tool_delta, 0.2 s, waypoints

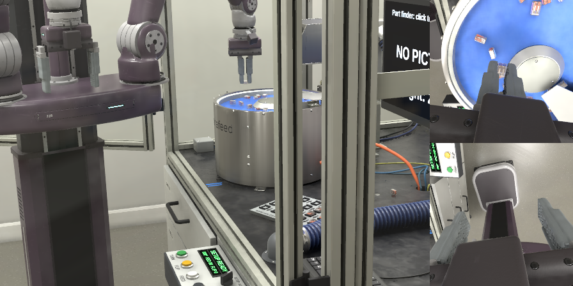R -313 271 1487, 0 100 0, -88 0 -48, 94. L 77 390 2118, 0 100 0, 100 0 5, 12. Base. Camera 673, -1 27 96, 100 4 0

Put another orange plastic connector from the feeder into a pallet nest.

R500499500500500500500 L414536505500499507497 B500500499
